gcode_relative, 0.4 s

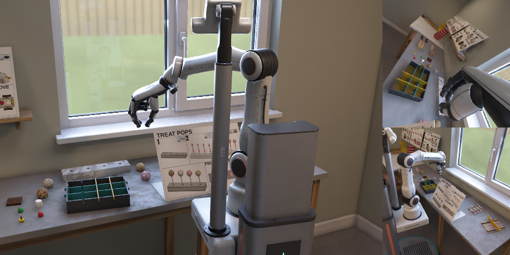R 479 325 314, 19 6 -98, 26 96 10, 14, tips 21 49 177, 34 84 178, 9 84 178, -14 57 94, -30 55 84. Base. Camera -1197 548 832, 92 -24 -30, -25 -97 2

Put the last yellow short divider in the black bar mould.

G91 G1 X37.7 Y-90.3 Z15.2 A0.9 B1.2 C-9.8 S13.4
